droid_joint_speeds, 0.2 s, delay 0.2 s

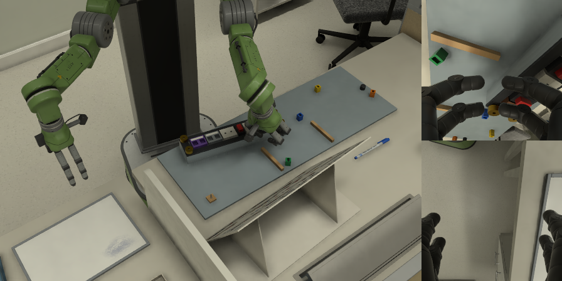R joints 35 -26 89 38 136 125 86, 408 -428 92, 0 0 -100, 97 25 0, 126, tips 18 -74 147, 18 74 147, -18 74 147, -18 -74 147. L joints -14 6 63 25 37 -137 94, 517 151 71, -18 30 -94, -86 -51 0, 18, tips 19 18 131, 18 -16 130, -18 -16 130, -18 16 130. Torso joints 683. Base. Camera 1370 -361 1129, -63 24 -74, 37 93 -2

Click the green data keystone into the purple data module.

[0.00, 0.00, 0.00, 0.00, 0.00, 0.00, 0.00, 0.00, 0.000, 0.000, 0.000, 0.000, 0.000, 0.000, 0.000, 0.000, 0.000, 0.000, 0.000, 0.000, 0.26, 1.21, -1.25, -0.40, -0.14, 0.55, 0.36, 0.82, 0.000, 0.000, 0.000, 0.000, 0.000, 0.000, 0.000, 0.000, 0.000, 0.000, 0.000, 0.000, -0.001, 0.000, 0.000, 0.00]
